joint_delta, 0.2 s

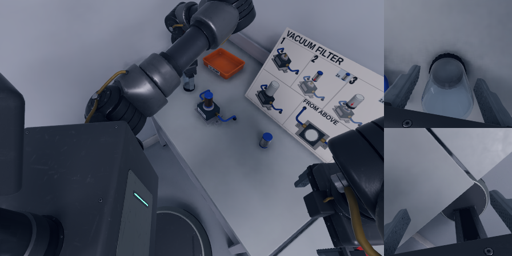R joints 129 -6 -104 90 -72 39 -173, 455 43 1109, 0 0 -100, 0 -100 0, 110. L joints 110 34 102 109 63 8 147, 220 666 894, 0 0 -100, -34 94 0, 75. Torso joints 701. Base. Camera 248 -18 1524, -3 56 -83, 100 -4 -6

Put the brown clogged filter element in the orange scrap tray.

R500501500501500500501500 L526488466506512525497500 B500500500
